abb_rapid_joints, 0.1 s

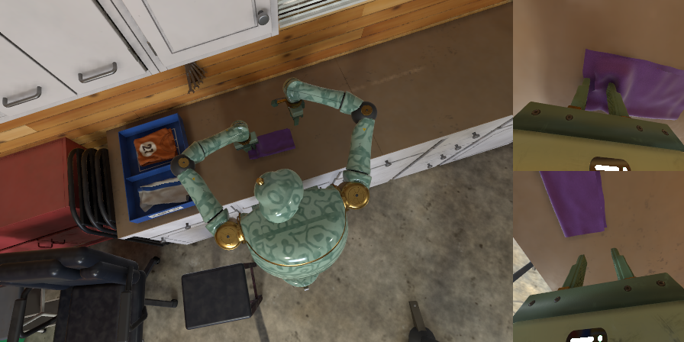R joints 118 32 -99 87 147 -116 2, 532 -169 113, -9 0 -100, 100 0 -9, 46. L joints 120 23 -116 99 128 -77 90, 499 73 15, 1 -9 -100, -1 -100 9, 32. Torso joints 252. Base. Camera -62 63 1246, 33 1 -94, -28 -95 -11
T_ROB_R: MoveAbsJ [118.5,32.5,-98.9,87.3,147.1,-115.5,2.3], vmax, fine, tool0;
T_ROB_R: g_MoveTo 45.6;
T_ROB_L: MoveAbsJ [120.3,22.8,-115.8,99.4,128.3,-76.7,90.3], vmax, fine, tool0;
T_ROB_L: g_MoveTo 31.5;
Set_torso [252.1];
Set_base [0.0,0.0,0.0];

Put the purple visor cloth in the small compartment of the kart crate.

T_ROB_R: MoveAbsJ [118.5,32.5,-98.9,87.2,147.2,-115.6,2.3], vmax, fine, tool0;
T_ROB_L: MoveAbsJ [120.6,22.2,-116.5,99.0,128.6,-77.6,90.7], vmax, fine, tool0;
T_ROB_L: g_MoveTo 37.5;
